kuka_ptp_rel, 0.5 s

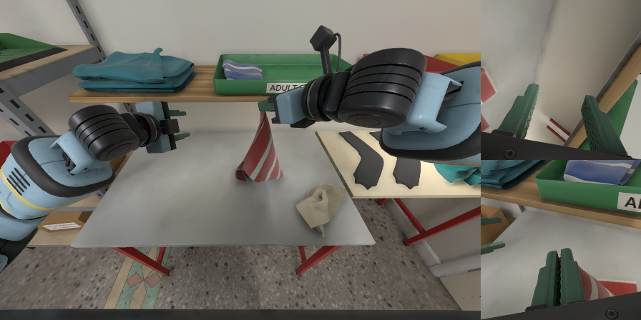R joints 114 42 -68 124 52 -63 -129, 546 -57 1123, 72 53 -44, 59 -80 0, 3. L joints 81 42 -43 124 33 -75 -33, 592 166 1042, 84 -28 -47, 50 9 86, 48. Torso joints 395. Base. Head 0 46. Camera 199 0 1300, 70 0 -72, 0 -100 0

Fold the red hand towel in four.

R: PTP_REL {A1 2.70, A2 2.39, A3 3.33, A4 -2.46, A5 9.50, A6 5.25, A7 -8.67}
R: GRIP(6.0)
L: PTP_REL {A1 -8.07, A2 1.98, A3 6.13, A4 4.97, A5 4.39, A6 4.75, A7 9.89}
L: GRIP(43.5)
